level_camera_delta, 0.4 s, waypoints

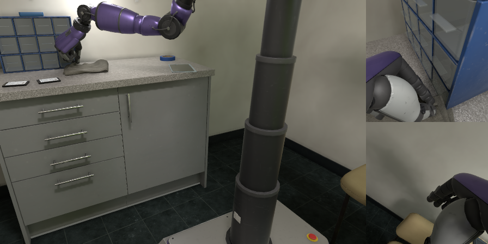R 845 -98 1243, 0 100 0, 89 0 46, 168, tips 26 -18 216, 37 182 218, 7 183 219, -22 184 213, -49 181 180. L -658 268 1595, -4 85 52, 92 -17 36, 0, tips 23 -69 218, 30 -93 221, 11 -79 109, -18 -75 98, -39 -73 89. Camera 1231, 0 39 92, 100 0 0

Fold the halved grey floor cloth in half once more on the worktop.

R500500500500500500500 L501494498498500502500t507463485i506538483m500500500r500499500l501500500
